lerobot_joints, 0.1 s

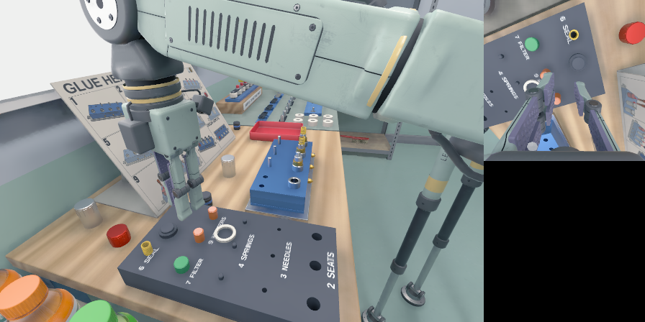R joints -17 105 81 68 -102 -105 -79, 797 -190 65, -2 0 -100, 43 -90 -1, 27. Torso joints 587. Base. Camera 828 105 277, -37 -80 -48, -89 45 -6
{"j1.pos": -17.1, "j2.pos": 105.4, "j3.pos": 80.7, "j4.pos": 68.0, "j5.pos": -101.9, "j6.pos": -104.6, "j7.pos": -79.1, "grip.pos": 23, "t1.pos": 586.9, "forward.pos": 0.0, "left.pos": 0.0, "turn_left.pos": 0.0}

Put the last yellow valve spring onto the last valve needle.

{"j1.pos": -13.1, "j2.pos": 104.8, "j3.pos": 82.9, "j4.pos": 56.5, "j5.pos": -98.5, "j6.pos": -103.9, "j7.pos": -69.0, "grip.pos": 23, "t1.pos": 587.0, "forward.pos": 0.0, "left.pos": 0.0, "turn_left.pos": 0.0}
